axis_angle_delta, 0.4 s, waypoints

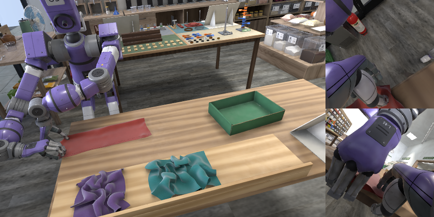R 528 -132 -2, 0 57 -82, 0 82 57, 40, tips 15 19 124, 21 74 125, 4 75 125, -12 75 122. L 438 -134 -2, 0 56 -83, 0 83 56, 40, tips 15 -20 124, 21 -74 125, 4 -75 125, -13 -75 122. Base. Camera 1265 245 658, -81 14 -57, 22 97 -7

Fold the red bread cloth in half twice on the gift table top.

right position: 0.0 0.3 0.1; rotation: 1.00 0.01 0.00 6.9; gripper: 3.1; thumb: 0.0 0.5 -0.1; index: 0.0 -0.4 -0.1; middle: 0.0 -0.6 0.0; ring: 0.0 -0.6 0.0
left position: -0.1 0.4 0.1; rotation: 1.00 -0.04 0.01 6.6; gripper: 3.0; thumb: 0.0 -0.6 -0.1; index: 0.0 0.5 0.0; middle: 0.0 0.5 0.0; ring: 0.0 0.7 0.0
base: 0.0 0.0 0.0
